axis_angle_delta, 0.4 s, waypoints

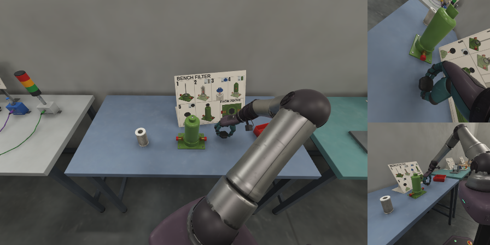R 407 -347 45, -1 1 -100, 69 72 0, 41, tips 15 19 124, 24 76 125, 6 75 125, -10 43 56, -22 42 51. Base. Camera 12 114 742, 60 -32 -73, -47 -88 0

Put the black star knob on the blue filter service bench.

position: 0.1 0.1 -1.8; rotation: -0.44 -0.32 -0.84 1.2; gripper: 4.3; thumb: 0.0 -0.2 0.0; index: 0.0 0.2 0.0; middle: 0.0 0.2 0.0; ring: 0.0 0.0 0.0; little: 0.0 0.0 0.0
base: 0.0 0.0 0.0
